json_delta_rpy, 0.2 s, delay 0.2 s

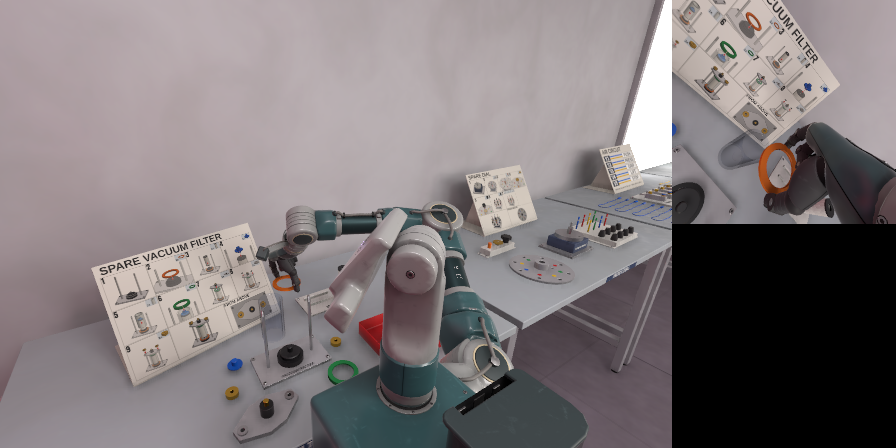R 557 -31 176, 3 -16 -99, 97 23 -1, 47, tips 15 5 124, 15 89 125, 6 44 63, -10 41 57, -22 41 51. Base. Camera -204 253 657, 80 -47 -37, -51 -86 -2

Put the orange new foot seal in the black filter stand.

{"arm": {"position": {"x": -30.6, "y": 10.0, "z": -25.4}, "rotation": {"roll": 0.3, "pitch": 0.1, "yaw": 0.9}, "grip": 0.34}}
